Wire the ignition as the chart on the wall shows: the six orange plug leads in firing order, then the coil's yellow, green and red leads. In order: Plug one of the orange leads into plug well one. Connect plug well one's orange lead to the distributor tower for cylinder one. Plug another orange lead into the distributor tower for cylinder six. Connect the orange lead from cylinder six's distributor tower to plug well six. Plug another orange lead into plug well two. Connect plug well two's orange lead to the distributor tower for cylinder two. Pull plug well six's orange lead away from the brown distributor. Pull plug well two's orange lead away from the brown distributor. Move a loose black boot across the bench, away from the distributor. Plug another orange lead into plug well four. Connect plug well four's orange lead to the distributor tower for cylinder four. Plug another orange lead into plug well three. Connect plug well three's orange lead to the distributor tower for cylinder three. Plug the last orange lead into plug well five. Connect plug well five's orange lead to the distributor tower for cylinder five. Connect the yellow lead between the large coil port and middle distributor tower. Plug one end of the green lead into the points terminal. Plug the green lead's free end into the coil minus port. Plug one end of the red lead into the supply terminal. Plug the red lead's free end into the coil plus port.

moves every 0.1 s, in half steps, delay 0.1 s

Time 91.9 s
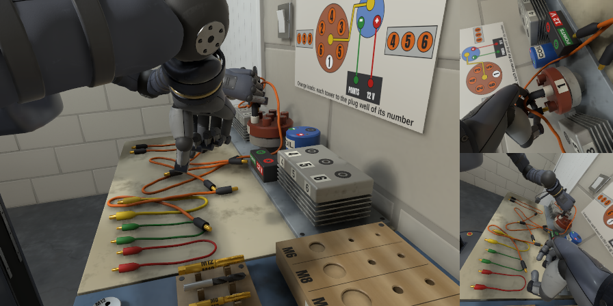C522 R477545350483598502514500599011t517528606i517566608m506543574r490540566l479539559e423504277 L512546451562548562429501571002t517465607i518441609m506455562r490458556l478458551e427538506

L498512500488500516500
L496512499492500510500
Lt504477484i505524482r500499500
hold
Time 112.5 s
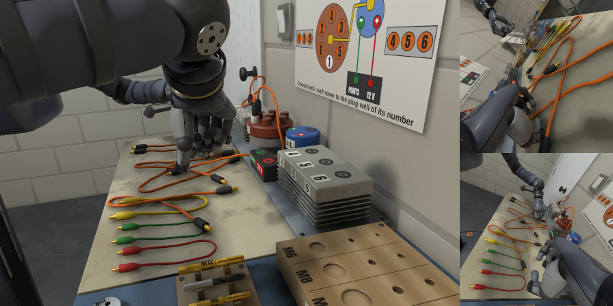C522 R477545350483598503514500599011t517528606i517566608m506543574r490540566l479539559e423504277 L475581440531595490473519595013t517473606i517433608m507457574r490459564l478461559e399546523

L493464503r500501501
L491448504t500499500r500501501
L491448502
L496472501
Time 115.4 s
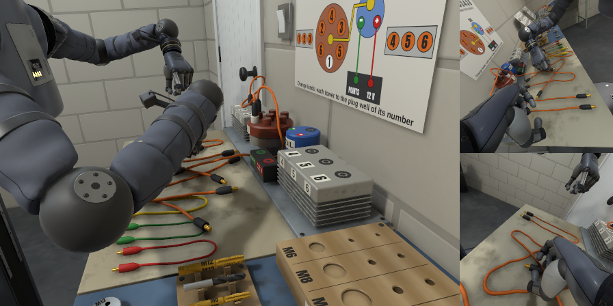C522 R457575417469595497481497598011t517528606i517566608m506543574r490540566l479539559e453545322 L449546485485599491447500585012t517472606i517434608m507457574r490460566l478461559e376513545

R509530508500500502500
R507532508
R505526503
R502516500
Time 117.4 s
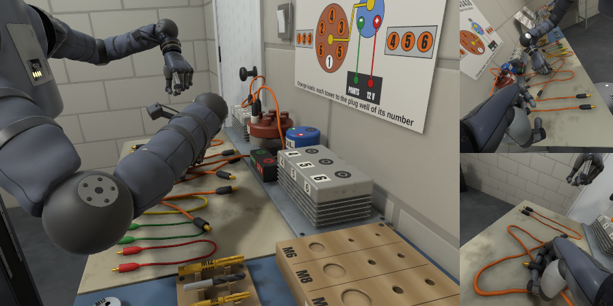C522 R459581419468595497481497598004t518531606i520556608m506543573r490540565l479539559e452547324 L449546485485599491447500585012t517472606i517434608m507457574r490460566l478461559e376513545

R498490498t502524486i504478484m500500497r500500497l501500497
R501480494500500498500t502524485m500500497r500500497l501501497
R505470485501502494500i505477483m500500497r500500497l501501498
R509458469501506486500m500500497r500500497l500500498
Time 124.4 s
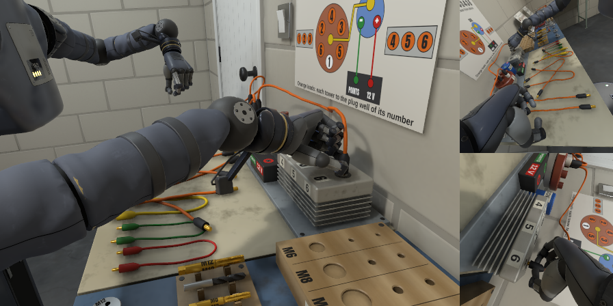C522 R540555363588544480522499598002t517534607i518557610m506545563r490543556l478542551e436533293 L449546486486599491447500585012t517472606i517434608m507457574r490460566l478461559e375512545

R498520500
R495522497
R493524494
R496518491
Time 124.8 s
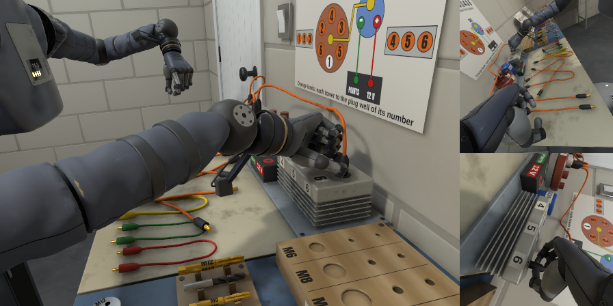C522 R540556363588544480522499598002t516534607i518557610m506545563r490543556l478542551e436534294 L449546486485599491447500585012t517472606i517434608m507457574r490460566l478461559e375512545

R498518491
hold
R499518494
hold
hold
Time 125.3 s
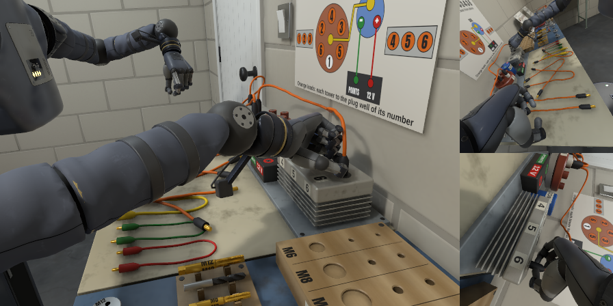C522 R540556363588544481522499598002t516534607i518557610m506545563r490543556l478542551e436534294 L449546486486599491447500585012t517472606i517434608m507457574r490460566l478461559e375512545

hold
R499508496t502513493i503485491
R499498496t500501500i500499500
R499496496t500498500i500501500
R497496495t499497500i499502499
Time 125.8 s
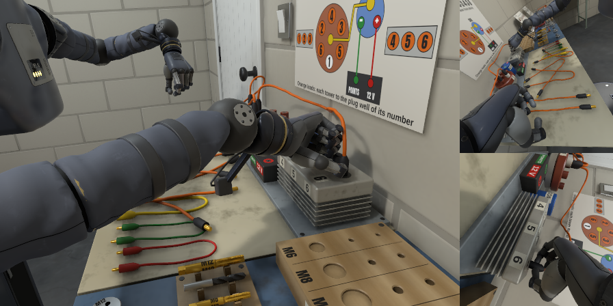C522 R540556363587545480522500597004t517533607i518559611m506545563r490543556l478542551e436533293 L449546485485598491447500585012t517472606i517434608m507457574r490460566l478461559e376513545

R486486499t499496501i499503499
R473476502t500493500i499508498m500499503r500499502l500499501
R460464508t500496500i499508498m500499507r500500504l501497503
R450454512t501499499i500504499m500498507r500499504l500498505 L498500502
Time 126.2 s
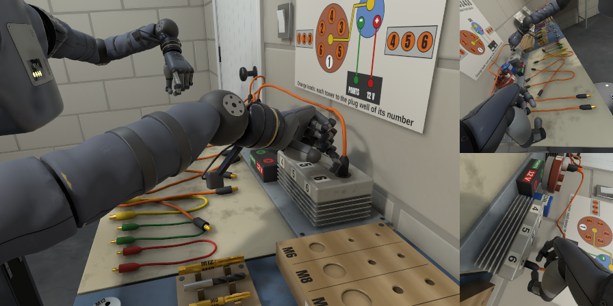C522 R534551363587545480523500597014t516527607i517567609m506544566r490543558l478540552e434531291 L449546485485599491447500585012t517472606i517434608m507457574r490460566l478461559e376512545

R444448515i500499499m500500506r500497504l500499503
R442448514m500500504r500498504l500500502
R461468508m500500503r500499505l501500502
R487488501m500500502
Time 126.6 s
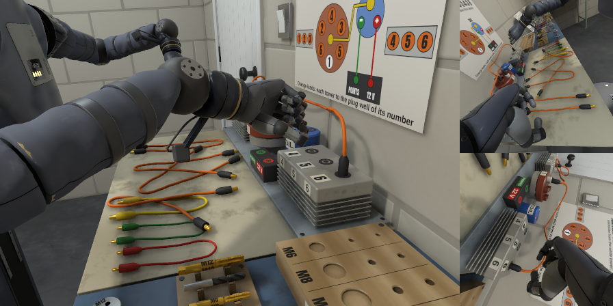C522 R524541366587545480522500597013t517527607i517567608m506543573r490540563l478539556e432528288 L449546486485599491447500585012t517472606i517434608m507457574r490460566l478461559e375512545

Rl500500502 L502500498
Rl500500502
hold
hold
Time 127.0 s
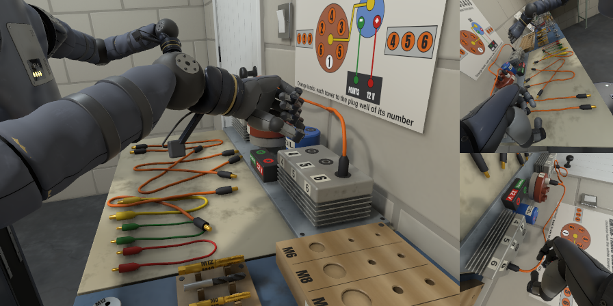C522 R523541366587545480522500597012t517528607i517566608m506543574r490540566l478539559e431527287 L449546485485598491447500585012t517472606i517434608m507457574r490460566l478461559e376512545

R475496491504498519500l500500501 L471520482496512509500
R453494482510498541500 L445540462490526518500
R443494478510498547500 L434548453489530522500
R443496480510496547500 L434548453491530523500
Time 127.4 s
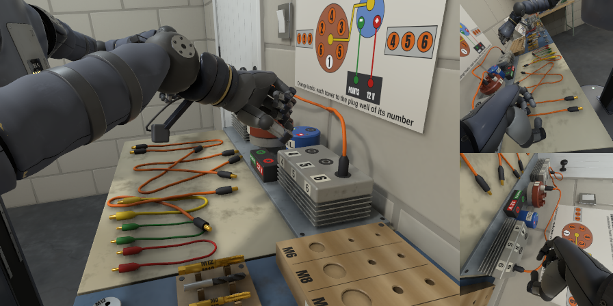C522 R515541363574565484521500598012t517528607i517566608m506543574r490540566l478539560e430517282 L439553479473596489460500592012t517472606i517434608m507457574r490460566l478461559e376516544

R443496480510496549500 L438550456489528522500
R445496478510496549500 L445550462488528520500
R445498478510496549500 L453554470485524515500
R445502478510498549500 L464558476479520510500e500528490
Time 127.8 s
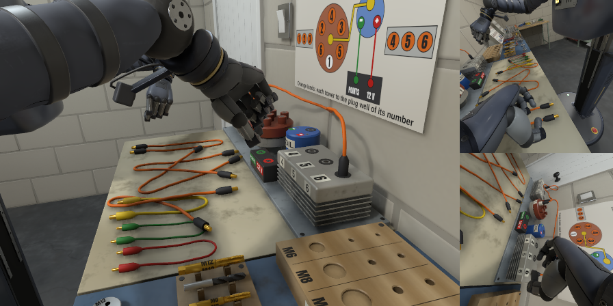C522 R502541358547588491518500598012t517528607i517566608m506543574r490540566l478539560e426508279 L426564470458590487480504598012t517472606i517434608m507457574r490460566l478461559e378523541

R445504480508498549500 L476562487472514504500
R445508478508496549500 L488560498471510502500
R445510478508496549500 L496538501480504500500
R445512480508496549500 L500514500
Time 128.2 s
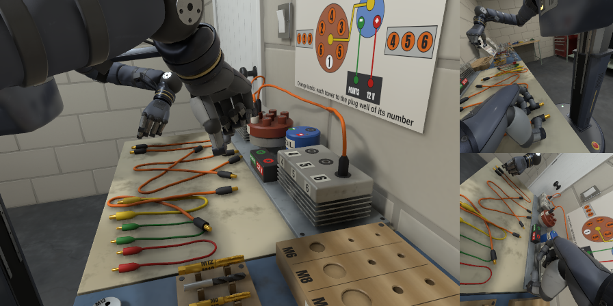C522 R488543354514599498516500599012t517528607i517566608m506543574r490540566l478539560e424504277 L423575468454585474487522597012t517472606i517434608m507457574r490460566l478461559e376529539

R445514478508496551500
R451514479506498546500
R470508487504498529500
hold
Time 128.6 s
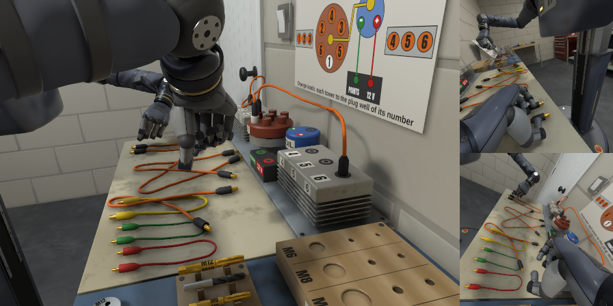C522 R478545351485599502514500599012t517528607i517566608m506543574r490540566l478539560e423504277 L423575468454585474487523597012t517472606i517434608m507457574r490460566l478461559e376529539

hold
hold
L497512497500502500500
L495524495500502498500
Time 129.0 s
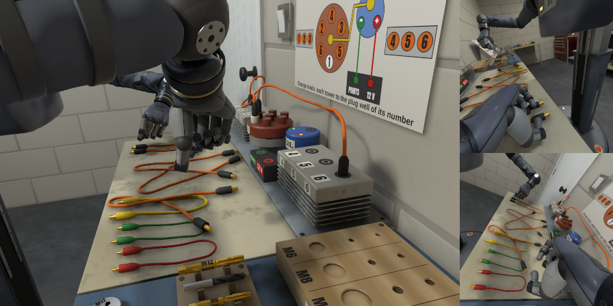C522 R477545350483598502514500599012t517528607i517566608m506543574r490540566l478539560e423504277 L423576468454585474488523597012t517472606i517434608m507457574r490460566l478461559e376529539

L497530495
L500526498
L500514500
L500506500
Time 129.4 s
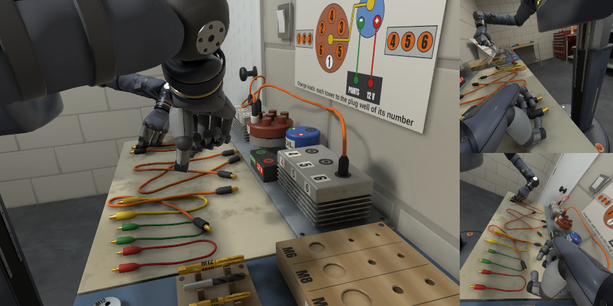C522 R477545350483598502514500599012t517528607i517566608m506543574r490540566l478539560e423504277 L423581468455586475488522597012t518472606i517434608m507457574r490460566l478461559e376531538

hold
hold
Lt499497500i501504500
Lt499496500i501505500
Lt499496500i500505500
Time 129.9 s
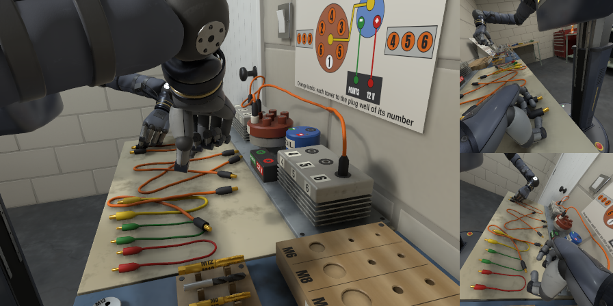C522 R477545350483598502514500599012t517528607i517566608m506543574r490540566l478539560e423504277 L423581468455586475488522597011t519472606i518435608m507457574r490460566l478461559e376531538

Lt499496500i500505500
R500500500 Li501505500
Lt499497499i501505500
Lt499496500i500499500
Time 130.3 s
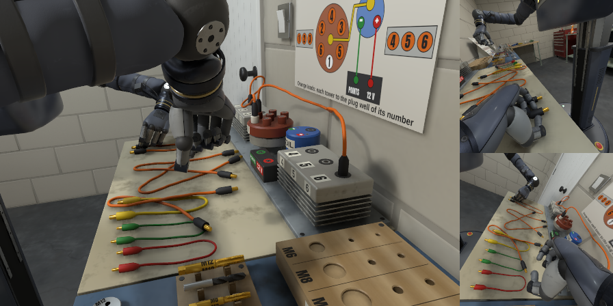C522 R477545350483598502514500599012t517528607i517566608m506543574r490540566l478539560e423504277 L423581468455586475488522597004t519468607i519441608m507457574r490460566l478461559e376531538

Lt499497498i500504498m500500499
Lt500488493i502513492m500500497r500500498l501500498
Lt501481488i504520487r500500497
Lt502479487i505521485m500500497r500500497l501500497
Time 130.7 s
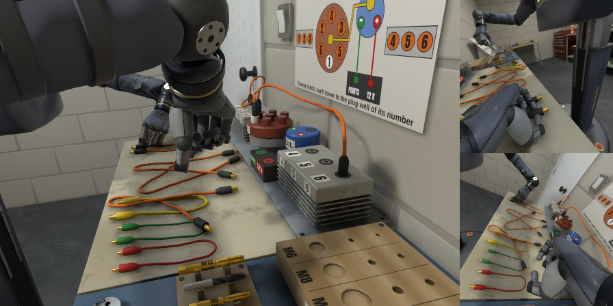C522 R477545351483598502514500599012t517528607i517566608m506543574r490540566l478539560e423504277 L423581467455586475488522597003t519467606i518441608m507457573r490460566l479461559e376531538

Lt501478486i505523484m500500497r500500497
Lm500500497r500500497l501500498
Lm500500497r500500497l500500498
Lm500500497r500500497l500500498
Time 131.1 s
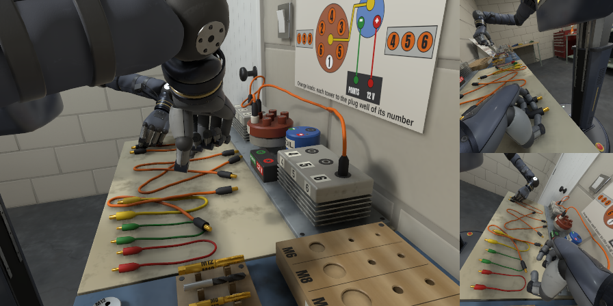C522 R477545350483598502514500599012t517528607i517566608m506543574r490540566l478539560e423504277 L423581467455586474488523597003t519467606i518442608m507457569r490460561l479461555e376531538

hold
L500496502t501478486m500500497r500499497l500499498
L500490502
L502484500502498498500t501479487i505521484m500499498l500499498
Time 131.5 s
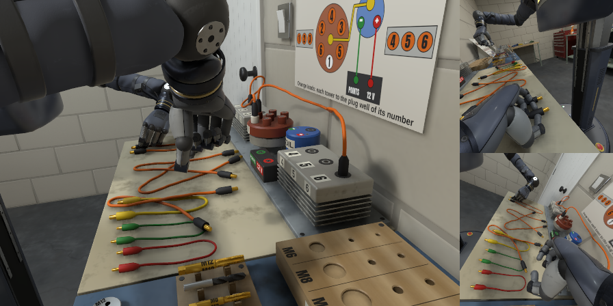C522 R477545350483598502514500599012t517528607i517566608m506543574r490540566l478539560e423504277 L423580468455586474488523597002t519467607i518442609m507457565r490460558l479460553e376531538

L506480501505494497500t500483490i504518488m500499498r500499498l500499498
L514474503511488494500t500488493i503514491m500499498
L520472504517482489500t500490494i503512492m500499498r499499499l500499499
L524472503521478486500m500499499r499498500
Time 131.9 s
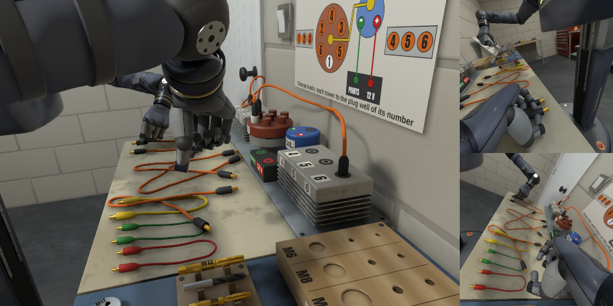C522 R477545350483598502514500599012t517528607i517566608m506543574r490540566l478539560e423504277 L424577468458588476484518597003t519467607i518442609m507456563r490459556l478459551e375528539

L526474503524476483500
L532472505523476478500
L538470504524476474500
L544468505523476468500
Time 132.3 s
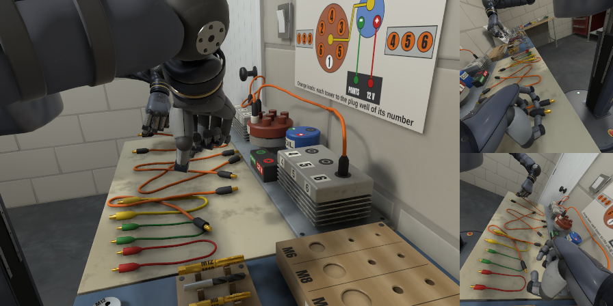C522 R477545350483598502514500599012t517528607i517566608m506543574r490540566l478539560e423504277 L432570470476596488467504594004t519468608i525443609m507455562r490457556l478458550e373520543

L550464505522476462500
L554462505523478458500
L562462505524480456500t501487492i496513491m500500501
L576464508523482458500t502488493i496512492
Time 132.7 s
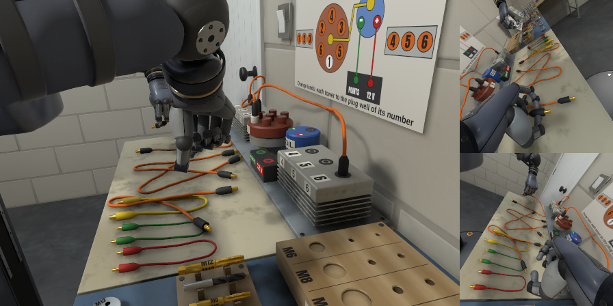C522 R477545350483598502514500599012t517528607i517566608m506543574r490540566l478539560e423504277 L444563471505600504451499587004t519468608i525443608m507455562r490457556l478458550e373517543

L588464509525484458500t502487493i497513492
L586464510527488461500t502485491i499515490
L576464508526492463500t502482490i500517489
L570464507526496463500t503480488i501518487
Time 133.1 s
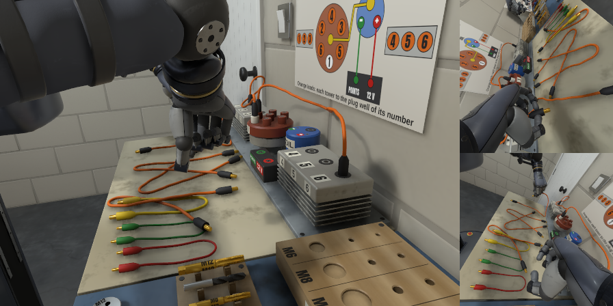C522 R477545351483598502514500599012t517528607i517566608m506543574r490540566l478539560e423504277 L463554474533592523442500582004t519467607i521442608m507455563r490457556l478458550e384525540

L568464506526498463500t503478486i502520485
L576466510528498463500t503476484i504522484
L583470512528498465500i505521484
L589470513526500467500
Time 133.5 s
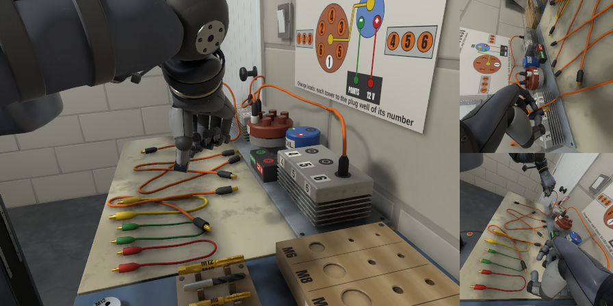C522 R477545351483599502514500599012t517528607i517566608m506543574r490540566l478539560e423504277 L480546476555573541440500580004t519467607i519443608m507455563r490457556l478458550e394531535

L590472517523500468500
L589476523520500474500
L584486528515500479500
L578498529510500484500e525502487
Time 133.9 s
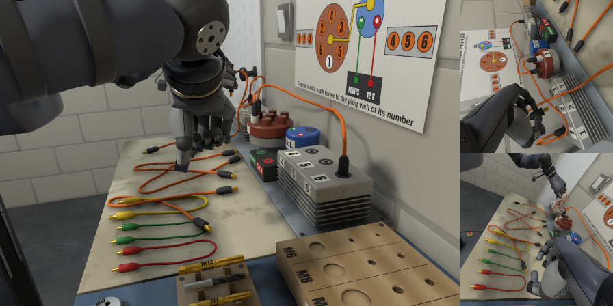C522 R477545350483598502514500599012t517528607i517566608m506543574r490540566l478539560e423504277 L500539481568553551440499580004t519467607i518443608m507455563r490457556l478458550e402533530

L566512526506500489500e521502490
L545522518503500495500
L524534511503500497500t501475483i505523483
L511542504
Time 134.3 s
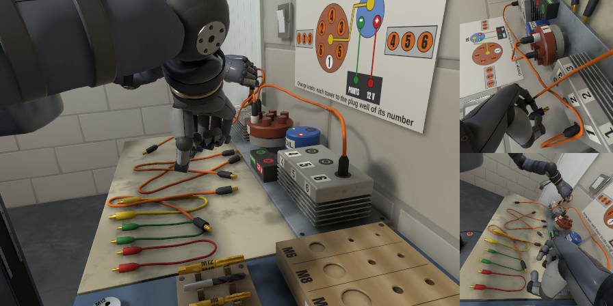C522 R477545350483598502514500599012t517528607i517566608m506543574r490540566l478539560e423505277 L513542486571546554440500580004t519467608i518443608m507455563r490457556l478458550e405535528

L502544500t501476485i505522485
L498528500t501480488i504518488m500500499r500499499
Lt500484491i503515491m500500498r500499498l500499499
L500502500t500486492i503513492m500500499r500499499
